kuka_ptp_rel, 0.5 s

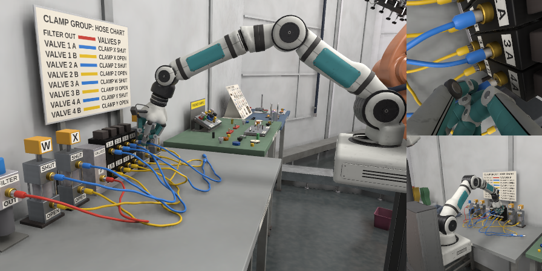R joints -14 46 68 0 45 79, 794 182 130, 35 8 -93, 40 -91 7, 16, tips 0 -4 146, -20 6 93, 17 24 147, -8 11 149, 13 4 124. Torso joints 670. Base. Camera 160 1069 393, 40 -89 -22, -91 -41 1

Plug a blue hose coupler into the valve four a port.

PTP_REL {A1 -0.31, A2 0.13, A3 -0.20, A4 -0.19, A5 0.06, A6 0.42}
GRIP(20.1)
